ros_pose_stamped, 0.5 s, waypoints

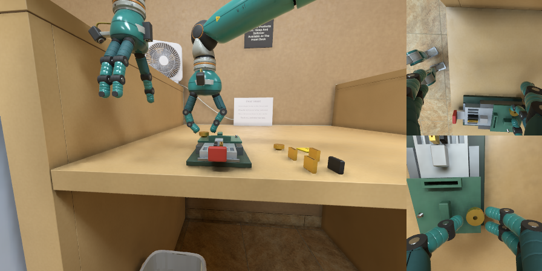R 616 -176 922, 0 0 -100, 40 92 0, 30, tips 0 -24 145, 12 23 146, -12 23 147. L 561 -4 1001, 0 0 -100, 90 -43 0, 126, tips 0 75 145, 12 -74 147, -12 -74 147. Head -18 8. Camera 183 -29 963, 94 -31 -14, -31 -95 0
right_pose: {position: {x: 0.6155, y: -0.1758, z: 0.9219}, orientation: {x: -0.204, y: -0.979, z: -0.001, w: 0.001}}
right_gripper: {position: 0.0302}
right_thumb: {thumb_x: 0.0000, thumb_y: -0.0242, thumb_z: 0.1454}
right_index: {index_x: 0.0115, index_y: 0.0233, index_z: 0.1463}
right_middle: {middle_x: -0.0115, middle_y: 0.0229, middle_z: 0.1466}
left_pose: {position: {x: 0.5609, y: -0.0037, z: 1.0010}, orientation: {x: 0.845, y: 0.536, z: -0.002, w: 0.000}}
left_gripper: {position: 0.1261}
left_thumb: {thumb_x: 0.0000, thumb_y: 0.0751, thumb_z: 0.1454}
left_index: {index_x: 0.0115, index_y: -0.0741, index_z: 0.1465}
left_middle: {middle_x: -0.0115, middle_y: -0.0741, middle_z: 0.1465}
head: {pan: -0.319, tilt: 0.141}

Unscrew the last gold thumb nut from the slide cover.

right_pose: {position: {x: 0.6154, y: -0.1767, z: 0.9126}, orientation: {x: -0.204, y: -0.979, z: -0.001, w: 0.002}}
right_gripper: {position: 0.0296}
right_thumb: {thumb_x: 0.0000, thumb_y: -0.0239, thumb_z: 0.1454}
right_index: {index_x: 0.0115, index_y: 0.0224, index_z: 0.1463}
right_middle: {middle_x: -0.0115, middle_y: 0.0224, middle_z: 0.1467}
left_pose: {position: {x: 0.5609, y: -0.0037, z: 1.0011}, orientation: {x: 0.845, y: 0.536, z: -0.002, w: 0.000}}
